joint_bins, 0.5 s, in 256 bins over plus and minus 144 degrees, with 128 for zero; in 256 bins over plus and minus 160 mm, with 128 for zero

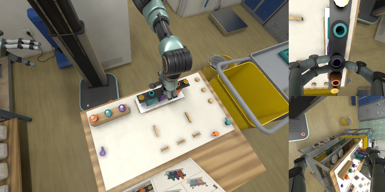R joints -42 8 136 55 -90 -83, 188 -75 196, -3 76 -65, 1 65 76, 126, tips 0 -75 146, 12 74 147, -12 74 147. L joints 7 40 88 35 -101 10, 424 490 151, -10 8 -99, -97 -21 8, 30, tips 0 25 129, 12 -22 131, -12 -22 131. Torso joints 945. Base. Camera 660 321 692, -37 11 -92, 18 98 5

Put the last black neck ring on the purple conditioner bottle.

128 128 128 128 128 128 255 128 128 128 128 128 128 128 128 128 127 130 125 135 132 126 30 128 128 128 128 128 128 128 128 128 128 128 128 128
